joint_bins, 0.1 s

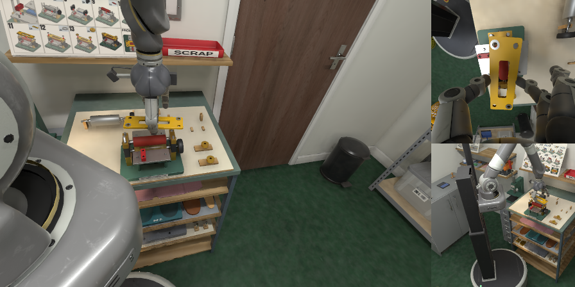R joints -13 32 10 124 -20 29 -10, 465 161 985, 0 0 -100, 81 58 0, 50, tips 0 -37 175, 30 102 173, 0 35 178, -30 95 176. Torso joints 909. Base. Camera 65 -191 1374, 70 26 -66, 45 -88 13

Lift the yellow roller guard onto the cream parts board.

129 129 122 124 135 131 140 59 128 128 128 128 128 128 128 128 128 128 128 128 128 128 128 128
